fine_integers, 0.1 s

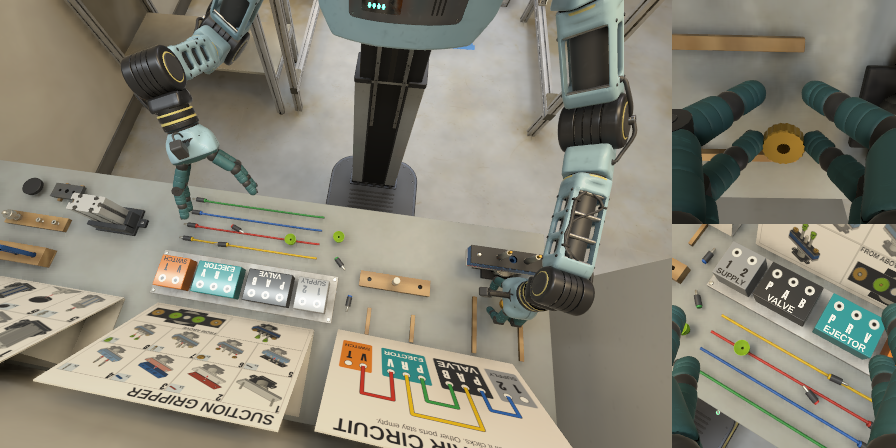R 447 -301 286, 58 34 -74, 50 -87 0, 112, tips 19 -66 131, 19 66 131, -19 66 131, -19 -66 131. L 527 322 55, 0 0 -100, -100 -1 0, 20, tips 19 18 131, 19 -19 131, -19 -21 132, -19 20 132. Base. Camera 649 -21 803, -33 -9 -94, -16 99 -4
44686,-30140,28573,-26725,-7165,-10316,11170,1857,-6600,13109,1857,6586,13115,-1857,6587,13114,-1857,-6593,13112,52670,32198,5454,-22323,22092,2,2032,1862,1800,13068,1857,-1852,13064,-1857,-2062,13196,-1857,2042,13163,0,0,0

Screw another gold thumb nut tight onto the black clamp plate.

44713,-30160,28564,-26726,-7163,-10318,11170,1857,-6583,13117,1857,6567,13123,-1857,6567,13123,-1857,-6567,13123,52674,32211,5526,-22342,22102,22,2081,1862,1820,13074,1857,-1885,13074,-1857,-1147,12889,-1857,1168,12896,-9,-9,-1
